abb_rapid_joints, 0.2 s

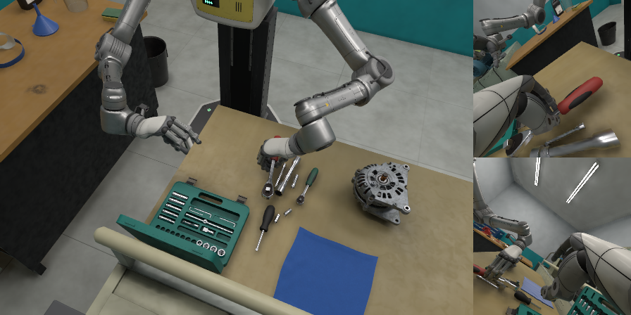R joints 48 19 -32 80 119 -50 -67, 655 129 196, -1 82 -57, 0 57 82, 37, tips 13 14 134, 16 88 135, 6 47 80, -11 43 72. L joints 17 58 -16 109 93 -80 -54, 521 342 48, 0 -2 -100, -8 100 -2, 7, tips 17 -38 133, 24 -62 135, 6 -61 135, -11 -59 131. Torso joints 680. Camera 1195 484 993, -55 -22 -80, -38 92 1
T_ROB_R: MoveAbsJ [48.5,19.2,-31.7,79.9,119.4,-50.0,-66.9], vmax, fine, tool0;
T_ROB_R: g_MoveTo 37.4;
T_ROB_R: Set_thumb [12.5,13.7,133.9];
T_ROB_R: Set_index [16.5,87.8,135.5];
T_ROB_R: Set_middle [6.4,46.8,79.8];
T_ROB_R: Set_ring [-10.6,43.5,71.9];
T_ROB_L: MoveAbsJ [17.3,57.6,-15.8,109.4,92.8,-79.6,-54.4], vmax, fine, tool0;
T_ROB_L: g_MoveTo 7.2;
T_ROB_L: Set_thumb [16.6,-38.1,133.1];
T_ROB_L: Set_index [23.8,-62.1,134.7];
T_ROB_L: Set_middle [5.5,-60.9,134.5];
T_ROB_L: Set_ring [-11.4,-59.2,131.0];
Set_torso [680.4];

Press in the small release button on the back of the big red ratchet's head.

T_ROB_R: MoveAbsJ [49.0,17.5,-32.1,78.6,118.5,-49.4,-67.2], vmax, fine, tool0;
T_ROB_R: g_MoveTo 37.8;
T_ROB_R: Set_thumb [12.7,13.9,133.9];
T_ROB_R: Set_index [16.5,87.9,135.5];
T_ROB_R: Set_middle [6.4,46.8,79.7];
T_ROB_R: Set_ring [-10.8,43.5,72.2];
T_ROB_L: MoveAbsJ [19.0,57.3,-12.1,109.6,100.4,-80.8,-53.9], vmax, fine, tool0;
T_ROB_L: g_MoveTo 0.6;
T_ROB_L: Set_thumb [19.5,-68.4,120.3];
T_ROB_L: Set_index [21.4,-43.0,126.6];
T_ROB_L: Set_middle [5.5,-51.4,130.6];
T_ROB_L: Set_ring [-11.2,-54.4,129.0];
